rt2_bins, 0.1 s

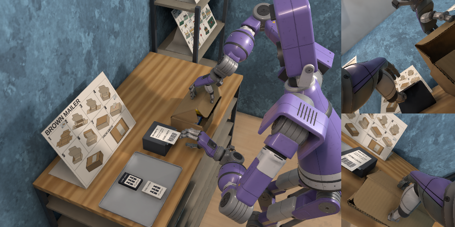R 468 -95 965, -6 0 -100, 100 -2 -6, 76, tips 15 2 125, 21 94 126, 4 93 125, -12 91 121. L 456 119 910, 94 1 -35, -35 0 -94, 48, tips 15 -16 125, 21 -79 126, 4 -78 125, -12 -78 122. Base. Camera 66 1130 2067, 30 -66 -68, -91 -41 0

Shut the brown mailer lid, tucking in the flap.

0 128 128 128 128 128 128 95 128 129 128 128 128 128 128 128 128 128 127 128 128 128 128 128 128 128 128 128 128 128 128 128 128 128 128 128 128 128 128 128 128 128
